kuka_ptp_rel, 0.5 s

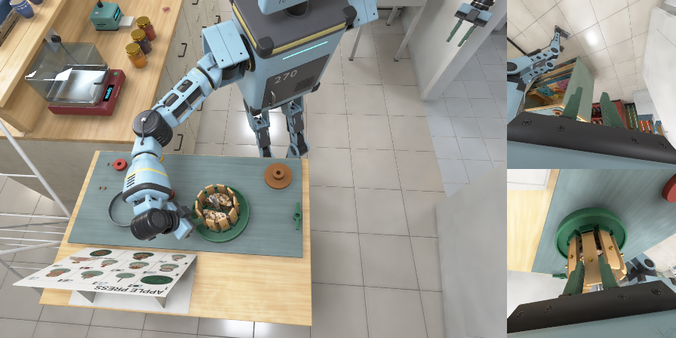R joints 79 72 -61 61 109 -106 -115, 410 -553 148, -15 51 -85, -96 -27 0, 27. L joints 60 118 -61 85 139 -85 -101, 234 640 248, 20 -44 -88, 92 38 2, 34. Torso joints 493. Base. Camera 766 -473 1051, -43 16 -89, 44 90 -4

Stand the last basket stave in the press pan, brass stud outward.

R: PTP_REL {A1 -1.28, A2 -0.15, A3 -0.09, A4 -0.21, A5 0.08, A6 1.19, A7 -0.73}
R: GRIP(0.0)
